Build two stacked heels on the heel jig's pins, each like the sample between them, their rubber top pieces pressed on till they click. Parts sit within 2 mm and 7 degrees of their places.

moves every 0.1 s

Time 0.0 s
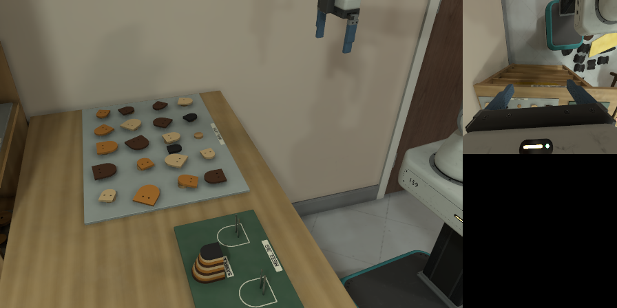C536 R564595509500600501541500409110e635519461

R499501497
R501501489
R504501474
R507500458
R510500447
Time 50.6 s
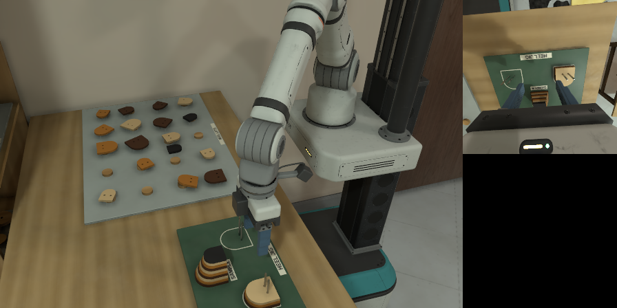C536 R509651395500600499531499405066e543545466

R480499565
R480500566
R481500566
R481500565
R481501565
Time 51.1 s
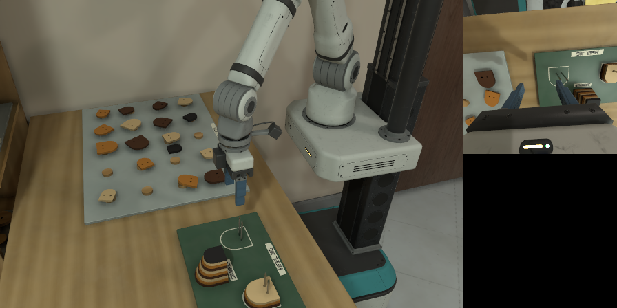C536 R499651430500600499531499405066e541533486

R480505565
R480509564
R483515557
R486520547
R490523531
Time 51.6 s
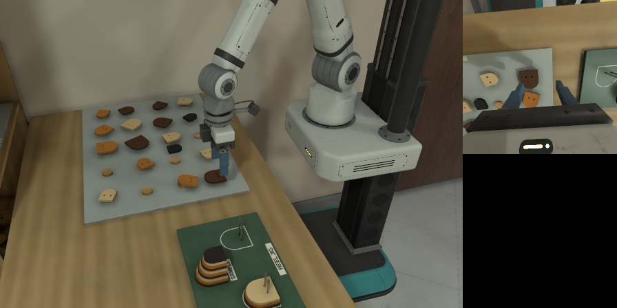C536 R490658461500600499531499405066e537530499

R495522516
R498514506
hold
hold
hold
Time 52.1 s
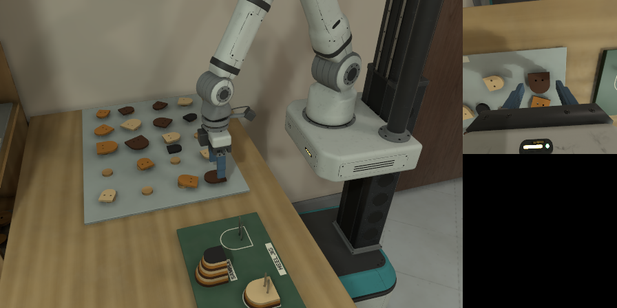C536 R488664465500600500531500405066e533532498

hold
hold
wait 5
R501509501500501500500
R502517502
R501517502
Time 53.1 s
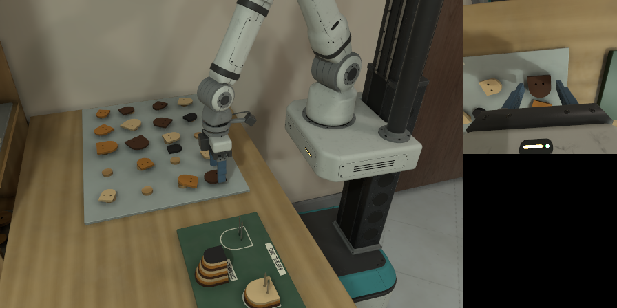C536 R488668465500600500530500405066e531533497

R500511501
R501506501
R500502500
hold
R500499500500500500475
hold
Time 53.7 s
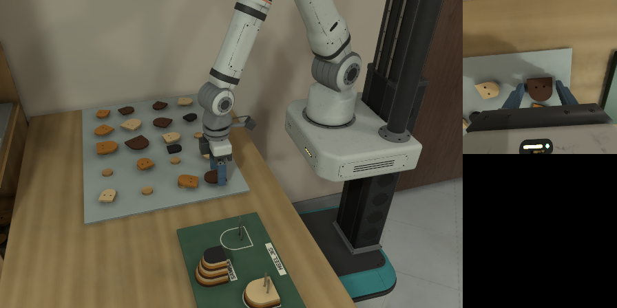C536 R489670465500600500530500405066e529535496

hold
hold
hold
hold
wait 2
R500485499
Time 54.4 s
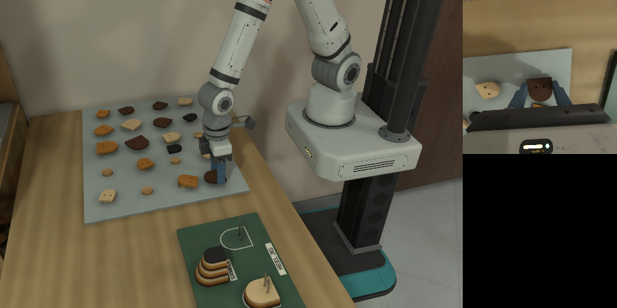C536 R489670465500600500530500405051e529535496

R501470495
R505459484
R509458470
R513464455
R516473445
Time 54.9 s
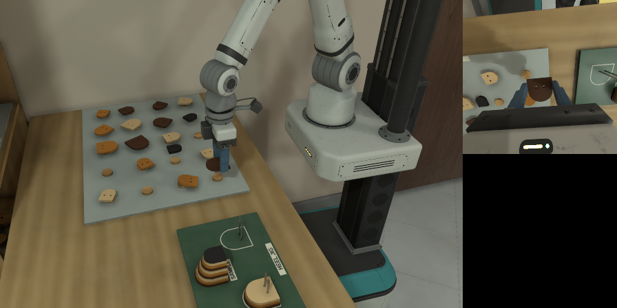C536 R492651453499600500530500405051e541529498

R518483439
R518490436
R518495436
R519499435
R519501435
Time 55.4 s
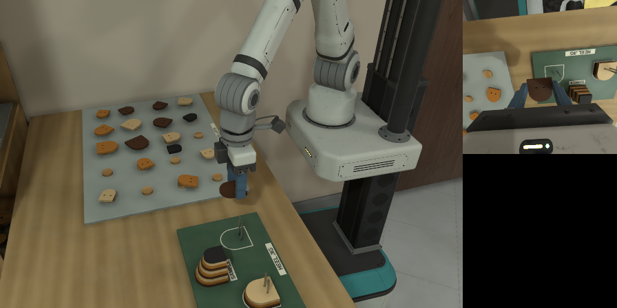C536 R502646420500600500530501405051e543534483

R519501435
R518501436
R518501437
R517501441
R515501448
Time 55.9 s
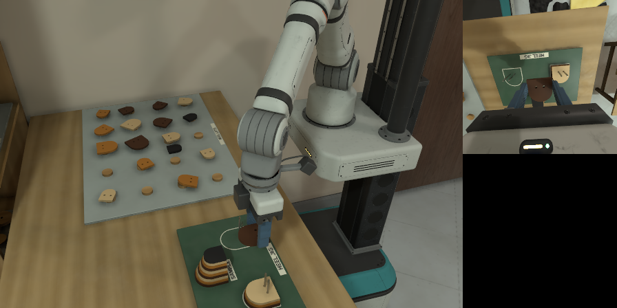C536 R511646386500600501530501405051e545548463

R511501460
R507501472
R504501486
R501501496
hold
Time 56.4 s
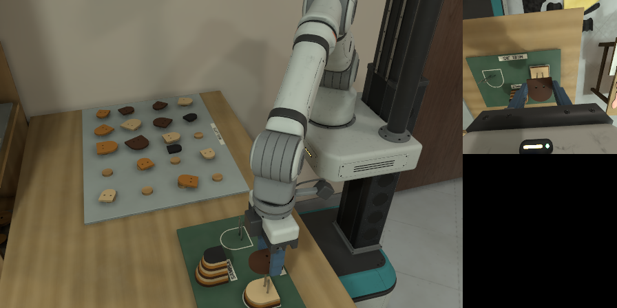C536 R515646373500600500530500405051e546556455

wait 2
R500499500
R500501500
R500510500
R501520500500501500500
R501523500
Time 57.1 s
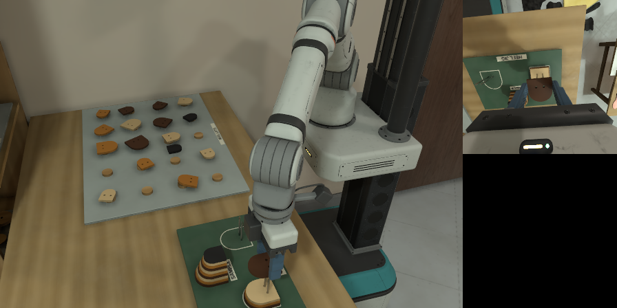C536 R515650373500600500529500404051e545557454

R500520500
R500514500
R500511500
R500511500
R500513501
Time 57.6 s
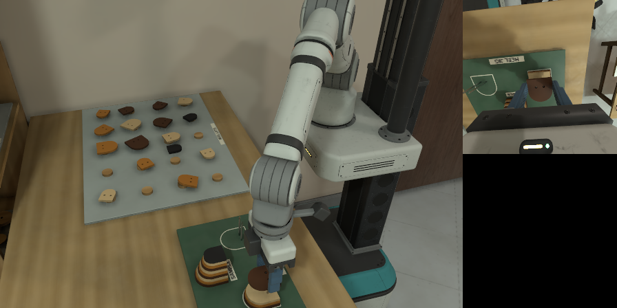C536 R515658373500600500529500404051e544560452

R500517501
R500518500
R500516500
R500511500
R501505501
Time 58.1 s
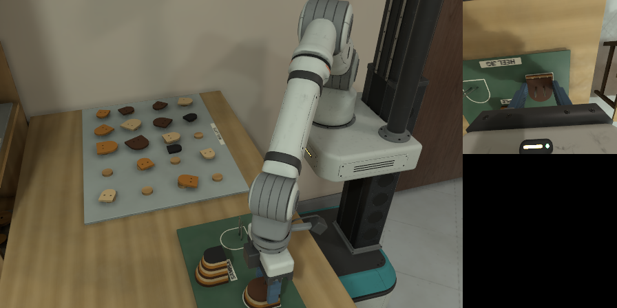C536 R515667373500600500529500404051e543564449

hold
hold
R500501501501500500514
R500501500501500500512
hold
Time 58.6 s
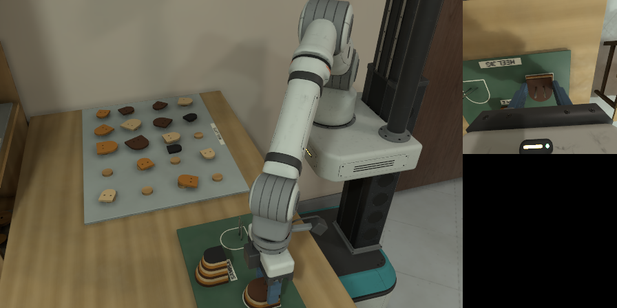C536 R515667373499600500529500404056e544564449

hold
hold
hold
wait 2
R500481501
R499464504
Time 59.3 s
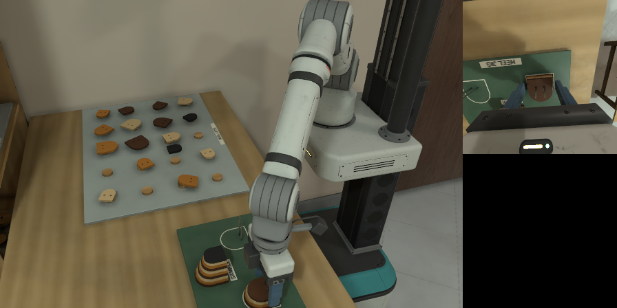C536 R515665373500600500529500404063e544563450

R490460522
R480470541500501500500
R473483554499503501500
R471493560498505503500
R470498561498507505500
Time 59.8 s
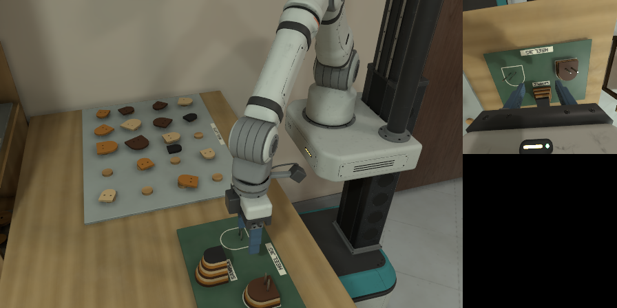C536 R505651395497600498525499403063e542546467

R469499561498508505500
R469500561498508505500
R469500561498508505500
R470500561497508505500
R470501561497508505500
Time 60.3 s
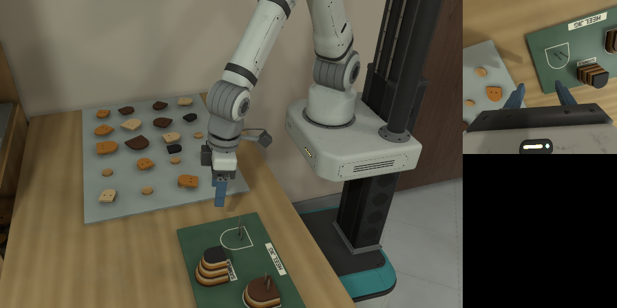C536 R488652428488599493511495401063e540534486

R469505561497508505500
R470509559497508505500
R473516553498506504500
R478522544499504503500
R486526528
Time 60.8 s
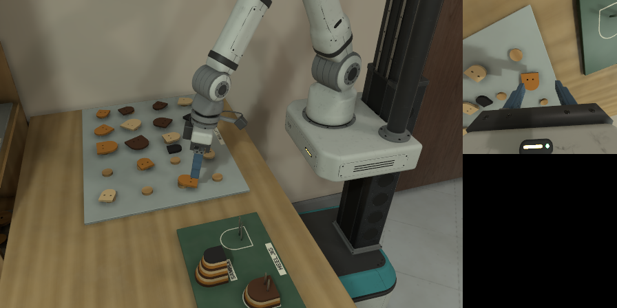C536 R474658457480597490500490401063e534531499

R493524514500501501500
R498514505
hold
R500500500
hold
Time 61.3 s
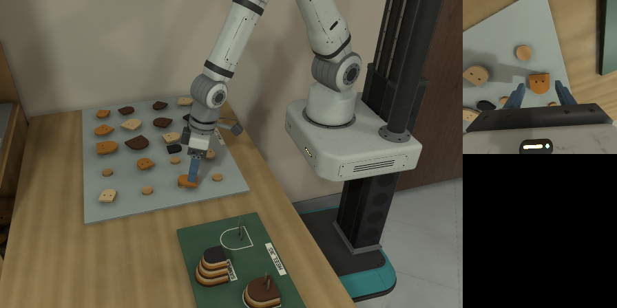C536 R472665461479597490499490401063e530534498

hold
hold
R498508500
R496515500501501500500
R496516499
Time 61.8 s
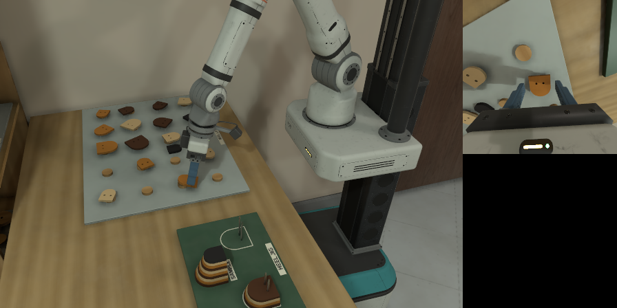C536 R471668461479597491499490400063e527535496

R498511499
R499505499
hold
R500500500
R500500501500500500474
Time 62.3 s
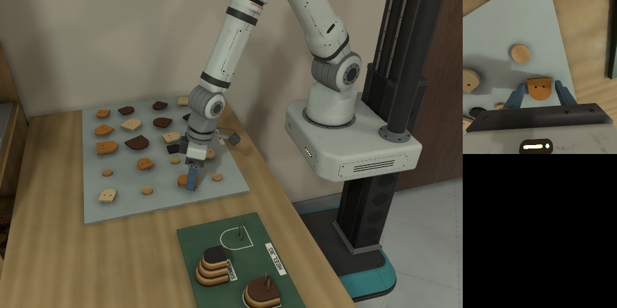C536 R471671460479597491498491400063e525537495

hold
hold
hold
hold
hold
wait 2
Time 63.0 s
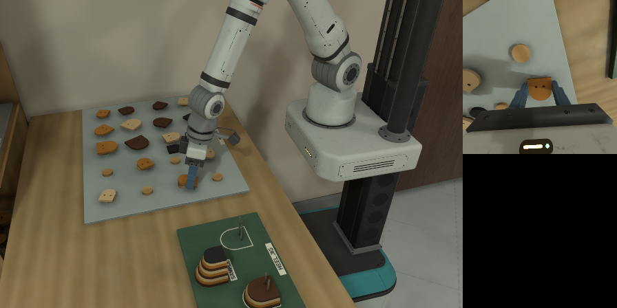C536 R470671460479597491498491400048e525537495

R501485498
R502469495
R508458485500499499500
R515457472501497498500
R522464457502495497500
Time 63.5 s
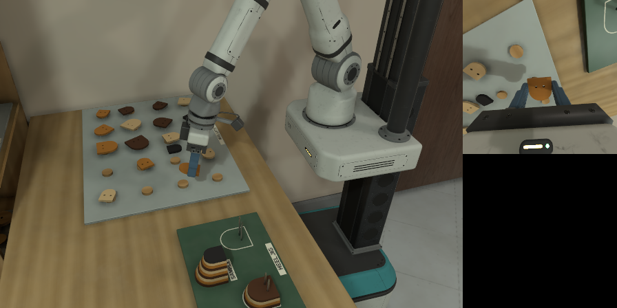C536 R474656454480598491500491400048e535531498

R527474447503494496500
R529484442503493495500
R531490440503492495500
R531495440503492495500
R532498440503492495500
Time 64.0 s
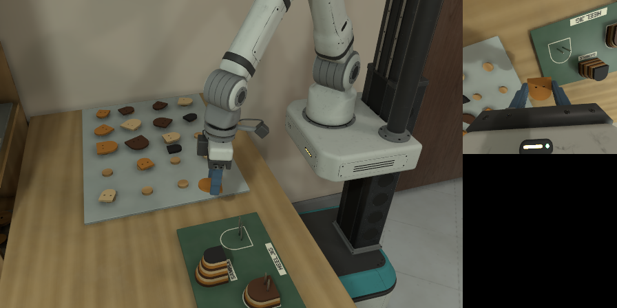C536 R489646424488599496512497401048e541534486

R531500439502492495500
R531501439502492495500
R531502440502492495500
R531501441501493495500
R528500445500495496500
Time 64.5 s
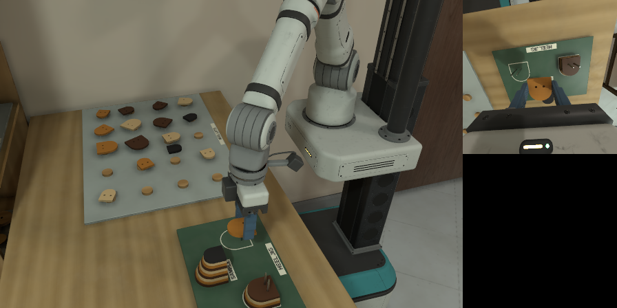C536 R506646391498600500526500404048e543546466

R525501451500496498500
R519501462500498499500
R513500474
R506499487
R502500496
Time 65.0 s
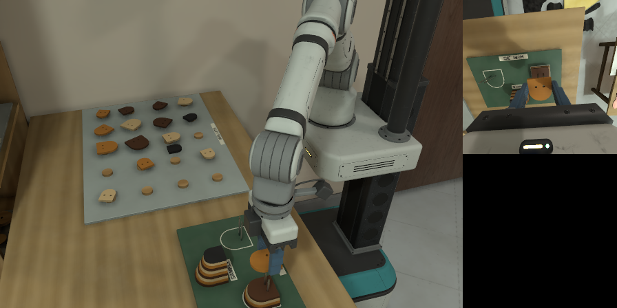C536 R515646374500600500530500404048e545556455

hold
hold
hold
hold
R499510500501500500500
R499519499
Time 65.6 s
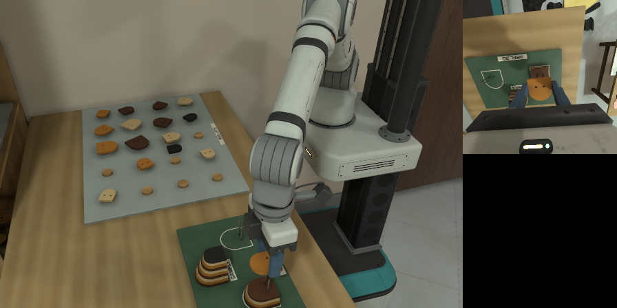C536 R515649374500600501530501404048e545557454

R499523499
R500519500
R500514501
R500512500
R500515500
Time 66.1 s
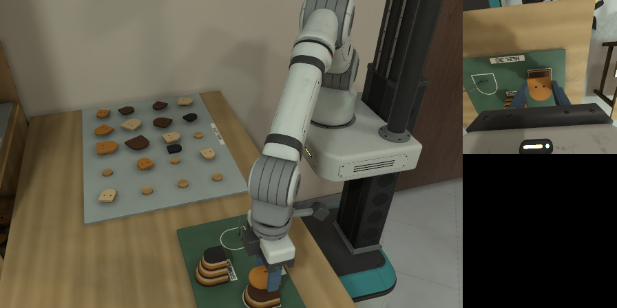C536 R515658373500600501530501404048e544560451

R500521501
R500520501
R500515501
R500507501
R500503501501500500500
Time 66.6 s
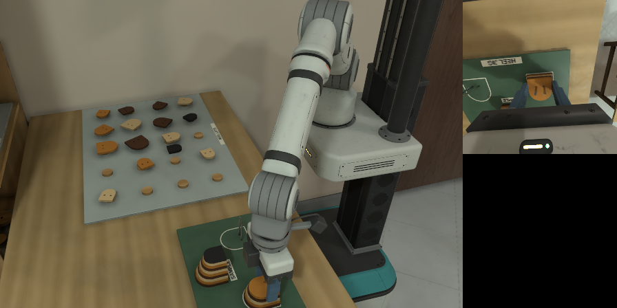C536 R515665373500600501530501404048e543564449

hold
hold
R500501500500500500514
R500501500500500500512
hold
R500501500
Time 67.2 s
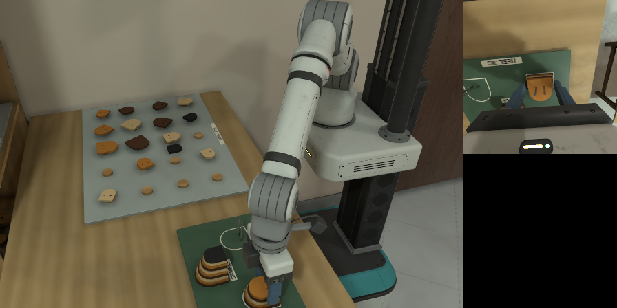C536 R515666373500600501530501404060e543564449

hold
hold
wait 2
R500481501
R498464505
R488462524500501500500
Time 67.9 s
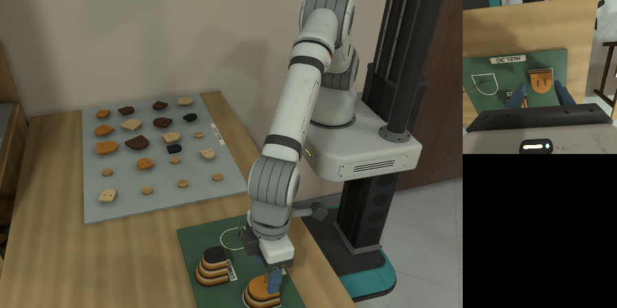C536 R514656375500600501530501404060e544560452

R478474545500504500500
R472486557500511500500
R472495561500520500500
R472499561501531500500
R471500561501540500500
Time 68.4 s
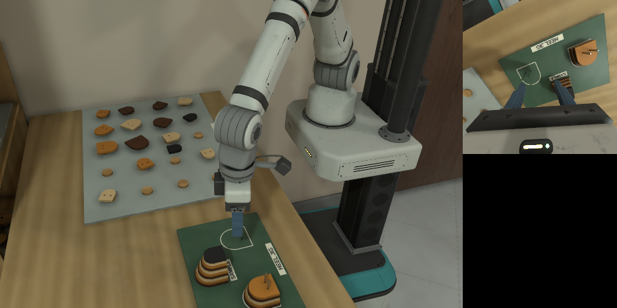C536 R499651406500600501493501400060e540544470

R471499560501544500500
R472500559500545500500
R473500559500545501500
R473500559501545501500
R472499558501545500500
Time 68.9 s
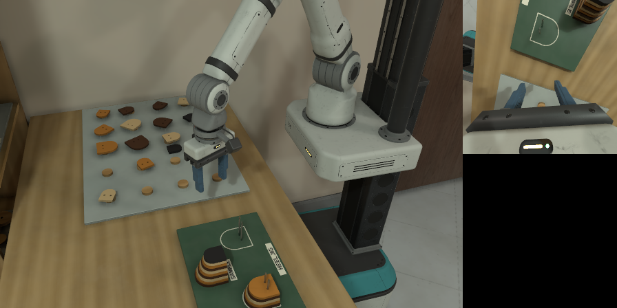C536 R484651438500600500421500439060e535535487

R471499558500545500500
R472500559500545500500
R473500559501545500500
R472500558501545500500
R471500558501545501500
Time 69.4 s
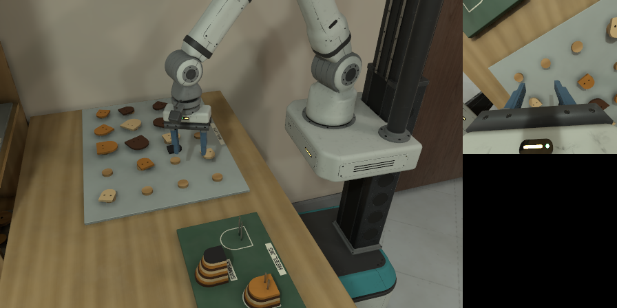C536 R470651469501600500402501519060e530532502

R472500559501545501500
R472501559501545500500
R471505560500542500500
R471509560500536500500
R474515555501526500500
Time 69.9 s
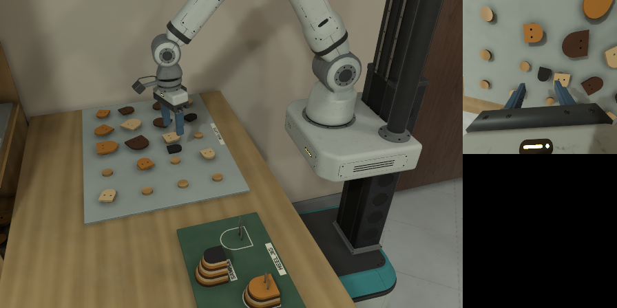C536 R455654501501600499441501581060e522533515

R478520546501516501500
R484523530501508501500
R492522516
R497514506
R499505501
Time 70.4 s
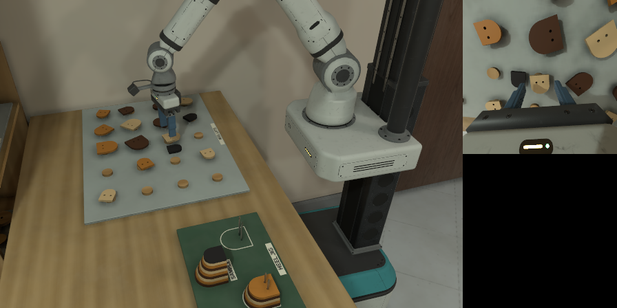C536 R449664512500600500450500587060e513539520

hold
hold
R500500500
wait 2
R501500500500482500505
R502500501500465500500
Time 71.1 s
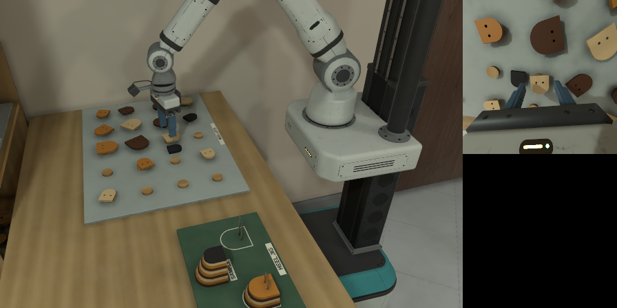C536 R449664512500600500441500581061e513539520

R502500501500459500500
R502500501500459500500
R502500501500458500500
R502500501500458500500
R501500501500459500500
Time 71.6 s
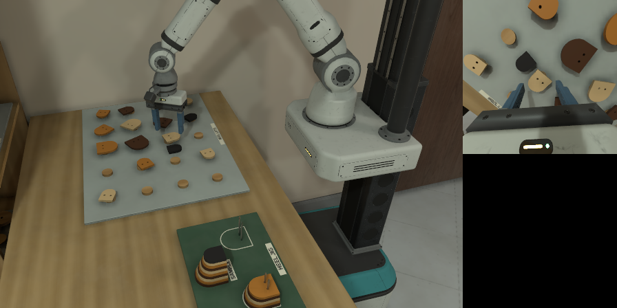C536 R450664512500600500401500517065e513539520

R501500501500459500500
R502501501500458500500
R503501501500460500500
R502500501500475500500
hold
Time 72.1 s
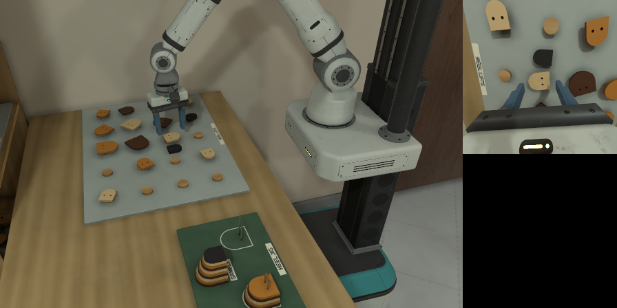C536 R451664513500600500413500451065e514538521

R501500500500499500500
R500500500
hold
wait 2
R501507500
R501513500
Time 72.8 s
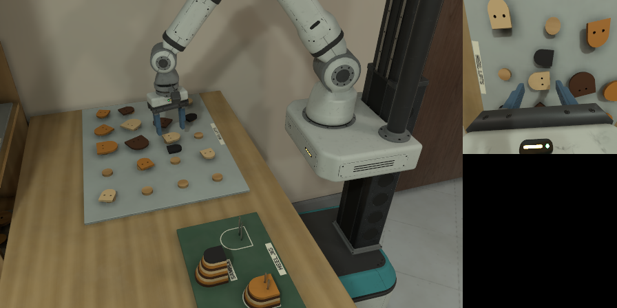C536 R451665513500600500413500451065e513539521

R501514500
R501511500
R500506500
hold
hold
